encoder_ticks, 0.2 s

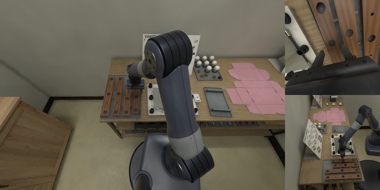R joints -39 46 87 0 47 28, 423 294 857, 0 0 -100, -18 98 0, 57. Torso joints 504. Base. Camera 9 168 1515, 52 10 -85, 20 -98 0
1605,2574,3037,2046,2583,2372,57,504,0,0,2048

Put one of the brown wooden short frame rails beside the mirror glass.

1607,2603,3027,2047,2564,2372,57,504,0,0,2048
